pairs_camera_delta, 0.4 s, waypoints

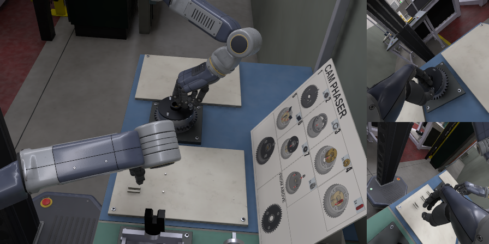R -96 112 877, -4 72 69, -28 -67 69, 10, tips 15 35 125, 23 59 125, 6 60 125, -10 40 66, -21 39 60. L 20 -54 1112, -5 72 69, 100 7 0, 13, tips 15 -33 124, 23 -61 125, 6 -61 126, -10 -39 63, -22 -40 57. Base. Camera 802, 4 -72 -69

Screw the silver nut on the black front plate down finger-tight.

R: position x=+0 y=-1 z=+1 rotation rx=-0.1 ry=+0.0 rz=+0.0 grip=+1 thumb thumb_x=+0 thumb_y=+1 thumb_z=+0 index index_x=+0 index_y=+0 index_z=+0 middle middle_x=+0 middle_y=+0 middle_z=+0 ring ring_x=+0 ring_y=+0 ring_z=+0 little little_x=+0 little_y=+0 little_z=+0 | L: position x=+0 y=-1 z=+2 rotation rx=+2.5 ry=-36.9 rz=-35.4 grip=-1 thumb thumb_x=+0 thumb_y=+0 thumb_z=+0 index index_x=+0 index_y=+0 index_z=+0 middle middle_x=+0 middle_y=+1 middle_z=+0 ring ring_x=+0 ring_y=-1 ring_z=+2 little little_x=+0 little_y=+0 little_z=+2 | base forward=+0 left=+0 turn_left=+0.0
